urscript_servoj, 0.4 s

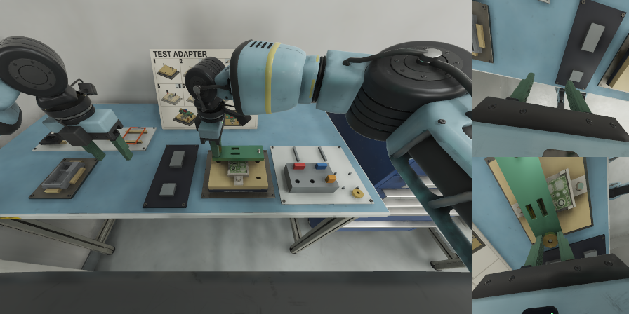R joints 128 -1 -103 71 -75 81 166, 523 58 952, 0 0 -100, -99 11 0, 27. L joints 122 62 -83 113 96 -99 -128, 455 314 1002, 0 0 -100, 1 -100 0, 62. Torso joints 407. Base. Head 0 50. Camera 190 0 1308, 64 0 -77, 0 -100 0
servoj([2.2391, -0.0169, -1.8022, 1.2440, -1.3018, 1.4208, 2.9000]) # right
rq_move(192) # right
servoj([2.1221, 1.0852, -1.4543, 1.9765, 1.6822, -1.7352, -2.2308]) # left
rq_move(112) # left
set_torso([0.407])
set_base([0.000, 0.000, 0.0000])
set_head([-0.0004, 0.8722])

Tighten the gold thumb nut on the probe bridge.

rq_move(158) # right
set_base([0.000, 0.000, 0.0001])
set_head([0.0013, 0.8704])
